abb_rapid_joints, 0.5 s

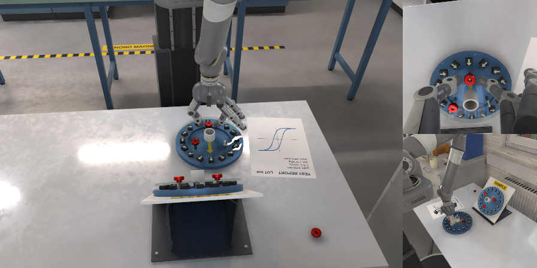R joints -2 71 4 138 17 -33 -70, 285 33 796, 0 0 -100, 26 97 0, 32, tips 0 -29 176, 30 117 163, 0 26 178, -30 121 161. Torso joints 959. Base. Camera 1176 -184 1600, -71 15 -69, 20 98 1
MoveAbsJ [-2.0,70.5,4.3,137.8,16.8,-33.2,-70.5], vmax, fine, tool0;
g_MoveTo 32.0;
Set_thumb [0.0,-28.9,175.7];
Set_index [30.3,117.4,162.8];
Set_middle [0.0,26.5,177.7];
Set_ring [-30.3,120.6,160.7];
Set_torso [959.2];
Set_base [0.0,0.0,0.0];

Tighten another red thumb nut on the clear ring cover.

MoveAbsJ [-15.6,71.0,-4.8,137.8,0.0,-34.1,-93.9], vmax, fine, tool0;
g_MoveTo 33.5;
Set_thumb [0.0,-28.7,175.4];
Set_index [30.3,124.1,158.1];
Set_middle [0.0,27.1,177.8];
Set_ring [-30.3,125.6,155.9];
Set_torso [960.3];
Set_base [0.1,0.0,0.0];
